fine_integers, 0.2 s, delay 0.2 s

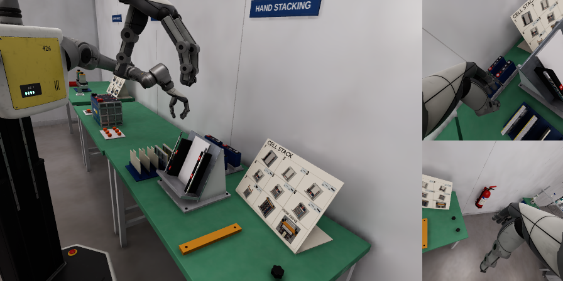R 696 -304 625, 0 0 -100, 100 0 0, 104, tips 9 -10 133, 25 112 135, 7 113 135, -11 113 131. L 447 476 303, -7 -5 -100, -85 -51 8, 26, tips 15 -30 133, 25 -73 135, 6 -71 135, -11 -72 131. Base. Camera 886 -698 682, -20 91 -38, 97 24 7
69624,-30373,62498,-22196,-22210,42,10370,876,-997,13307,2489,11224,13492,652,11268,13534,-1138,11309,13134,44738,47623,30264,26680,-15094,-599,2568,1532,-3026,13313,2467,-7328,13478,639,-7100,13490,-1119,-7215,13134,0,0,0

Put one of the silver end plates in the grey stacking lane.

69626,-30378,62496,-22204,-22216,29,10370,877,-993,13308,2491,11221,13493,655,11266,13535,-1140,11305,13136,40724,48863,20477,28281,-12738,-329,2385,1540,-3292,13338,2446,-7033,13488,640,-6985,13507,-1121,-7196,13137,5,4,-3
